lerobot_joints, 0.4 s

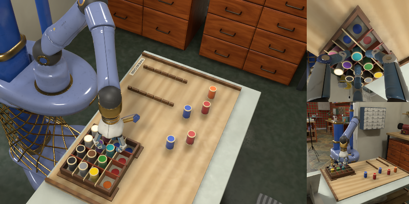R joints -20 34 -59 108 34 57 20, 450 -181 94, 0 -1 -100, 29 -96 1, 43, tips 0 -29 146, 26 15 146, -26 15 146. Torso joints 467. Base. Camera 849 -806 1172, -25 61 -75, 90 43 6
{"j1.pos": -20.1, "j2.pos": 34.4, "j3.pos": -58.5, "j4.pos": 108.1, "j5.pos": 34.4, "j6.pos": 57.3, "j7.pos": 19.7, "grip.pos": 30, "thumb_x.pos": 0.0, "thumb_y.pos": -29.4, "thumb_z.pos": 146.3, "index_x.pos": 25.6, "index_y.pos": 14.8, "index_z.pos": 146.4, "middle_x.pos": -26.0, "middle_y.pos": 14.7, "middle_z.pos": 146.0, "t1.pos": 466.7, "forward.pos": 0.0, "left.pos": 0.0, "turn_left.pos": 0.0}

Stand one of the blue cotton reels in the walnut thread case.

{"j1.pos": -24.4, "j2.pos": 40.7, "j3.pos": -54.9, "j4.pos": 93.6, "j5.pos": 36.0, "j6.pos": 65.0, "j7.pos": 33.4, "grip.pos": 30, "thumb_x.pos": 0.0, "thumb_y.pos": -28.6, "thumb_z.pos": 146.2, "index_x.pos": 25.7, "index_y.pos": 14.3, "index_z.pos": 146.3, "middle_x.pos": -25.9, "middle_y.pos": 14.6, "middle_z.pos": 146.0, "t1.pos": 466.7, "forward.pos": 0.0, "left.pos": 0.1, "turn_left.pos": 0.0}
